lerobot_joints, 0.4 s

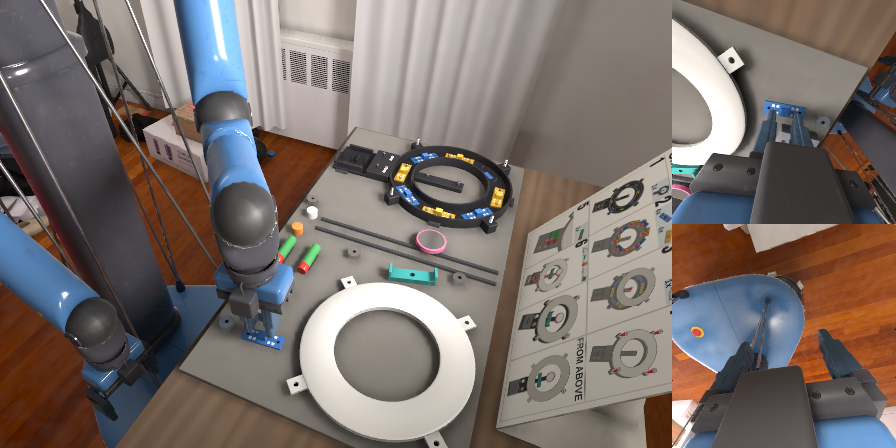R joints -2 -34 86 0 -52 2, 136 -214 553, 0 0 -100, 0 -100 0, 94. L joints -46 15 91 0 -106 -33, 388 -104 812, 0 1 -100, -98 -20 -1, 23. Torso joints 659. Base. Camera 658 -408 1393, -32 65 -69, 88 47 3
{"right_j1.pos": -2.0, "right_j2.pos": -33.9, "right_j3.pos": 86.0, "right_j4.pos": 0.0, "right_j5.pos": -52.1, "right_j6.pos": 2.0, "right_grip.pos": 100, "left_j1.pos": -46.3, "left_j2.pos": 14.9, "left_j3.pos": 91.2, "left_j4.pos": -0.5, "left_j5.pos": -106.3, "left_j6.pos": -32.5, "left_grip.pos": 24, "t1.pos": 659.0, "forward.pos": 0.0, "left.pos": 0.0, "turn_left.pos": 0.0}

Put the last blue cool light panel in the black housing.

{"right_j1.pos": -1.7, "right_j2.pos": -33.9, "right_j3.pos": 85.9, "right_j4.pos": 0.0, "right_j5.pos": -52.1, "right_j6.pos": 1.7, "right_grip.pos": 100, "left_j1.pos": -46.2, "left_j2.pos": 14.8, "left_j3.pos": 90.9, "left_j4.pos": 0.1, "left_j5.pos": -105.6, "left_j6.pos": -32.9, "left_grip.pos": 24, "t1.pos": 659.0, "forward.pos": 0.0, "left.pos": 0.1, "turn_left.pos": 0.0}
